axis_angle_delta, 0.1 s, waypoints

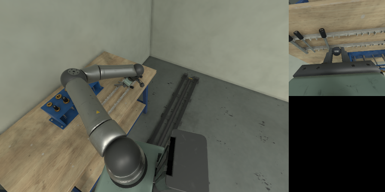R 241 -528 96, 49 -13 -86, 27 96 0, 26. Base. Camera -50 78 829, 14 -58 -80, -97 -24 0

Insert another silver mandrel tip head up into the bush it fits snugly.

position: 2.7 0.7 6.1; rotation: 0.43 0.83 -0.36 10.8; gripper: 0.0
base: 0.0 0.0 0.0
